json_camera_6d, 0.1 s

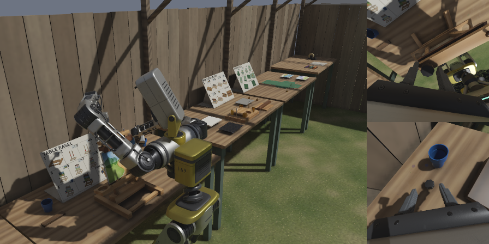R -335 170 2174, -10 47 88, 99 -6 15, 55. L -418 77 1549, 18 95 25, 97 -21 11, 45. Base. Camera 1036, 0 -93 -38
{"right": {"position": [-0.335, 0.170, 2.174], "rotation": [-0.122, -0.882, 0.454, 0.987, -0.062, 0.146], "gripper": 0.055}, "left": {"position": [-0.418, 0.077, 1.549], "rotation": [-0.161, -0.223, 0.961, 0.971, -0.212, 0.114], "gripper": 0.045}, "base": [0.000, 0.000, 0.000]}

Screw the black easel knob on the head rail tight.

{"right": {"position": [-0.335, 0.170, 2.174], "rotation": [-0.122, -0.883, 0.454, 0.987, -0.062, 0.146], "gripper": 0.055}, "left": {"position": [-0.419, 0.077, 1.550], "rotation": [-0.565, -0.108, 0.818, 0.805, -0.288, 0.518], "gripper": 0.045}, "base": [0.000, 0.000, 0.000]}
